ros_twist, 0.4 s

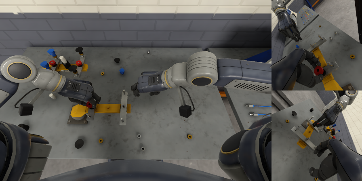R 329 -38 171, 24 6 -97, 5 100 7, 40, tips 14 19 124, 24 75 126, 7 75 125, -10 40 62, -22 40 58. L 291 192 147, 1 0 -100, 1 100 0, 22, tips 15 -27 124, 24 -63 126, 6 -65 125, -10 -43 56, -22 -42 51. Base. Head 0 60. Camera 99 0 595, 50 0 -87, 0 -100 0

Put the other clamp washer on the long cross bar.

right_twist: {linear: {x: 0.078, y: -0.206, z: -0.060}, angular: {x: -0.02, y: 0.13, z: -0.16}}
right_gripper: {position: 0.040}
right_thumb: {thumb_x: 0.000, thumb_y: 0.000, thumb_z: 0.000}
right_index: {index_x: 0.000, index_y: 0.000, index_z: 0.000}
right_middle: {middle_x: 0.000, middle_y: 0.000, middle_z: 0.000}
right_ring: {ring_x: 0.000, ring_y: 0.000, ring_z: 0.004}
right_little: {little_x: 0.000, little_y: 0.000, little_z: 0.000}
left_twist: {linear: {x: 0.000, y: 0.000, z: 0.000}, angular: {x: 0.00, y: 0.00, z: 0.00}}
left_gripper: {position: 0.008}
left_thumb: {thumb_x: 0.000, thumb_y: 0.000, thumb_z: 0.000}
left_index: {index_x: 0.000, index_y: 0.000, index_z: 0.000}
left_middle: {middle_x: 0.000, middle_y: 0.000, middle_z: 0.000}
left_ring: {ring_x: 0.000, ring_y: 0.000, ring_z: 0.000}
left_little: {little_x: 0.000, little_y: 0.000, little_z: 0.000}
cmd_vel: {linear: {x: 0.000, y: 0.000}, angular: {z: 0.000}}
head: {pan: 0.00, tilt: 0.00}
